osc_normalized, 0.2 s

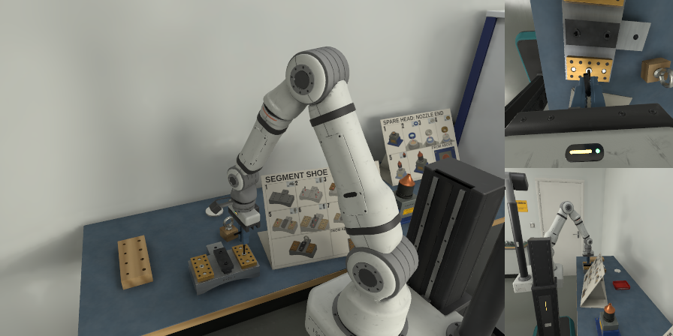R 182 -391 120, 0 -1 -100, 5 -100 1, 5. Base. Camera 543 343 806, -41 -78 -47, -88 47 0

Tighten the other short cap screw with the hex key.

[0.003, 0.000, -0.001, 0.000, 0.000, 0.000, 0.99, 0.000, 0.000, 0.000]
